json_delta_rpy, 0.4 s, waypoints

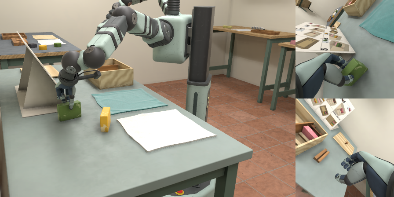R 502 -110 182, 0 0 -100, 73 69 0, 27, tips 13 19 104, 17 59 105, 3 59 105, -10 59 102. L 273 639 52, 0 0 -100, -82 57 0, 20, tips 13 -21 104, 20 -53 105, 5 -53 105, -8 -34 53. Base. Camera -284 1452 423, 29 -90 -34, -95 -31 2

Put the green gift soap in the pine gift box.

{"right": {"position": {"x": 0.1, "y": -0.2, "z": 0.0}, "thumb": {"thumb_x": -0.1, "thumb_y": 0.1, "thumb_z": 0.0}, "index": {"index_x": 0.0, "index_y": 0.1, "index_z": 0.0}, "middle": {"middle_x": 0.0, "middle_y": -0.2, "middle_z": -0.1}, "ring": {"ring_x": 0.0, "ring_y": -0.1, "ring_z": 0.0}}, "left": {"position": {"x": -0.7, "y": 0.6, "z": 11.5}, "grip": 0.06, "thumb": {"thumb_x": 2.0, "thumb_y": -21.0, "thumb_z": -6.3}, "index": {"index_x": -2.2, "index_y": 10.2, "index_z": -3.0}, "middle": {"middle_x": -0.7, "middle_y": 8.4, "middle_z": -3.9}, "ring": {"ring_x": 0.0, "ring_y": 0.0, "ring_z": -2.8}}, "base": {"forward": 0.1, "left": 0.0, "turn_left": 0.0}}
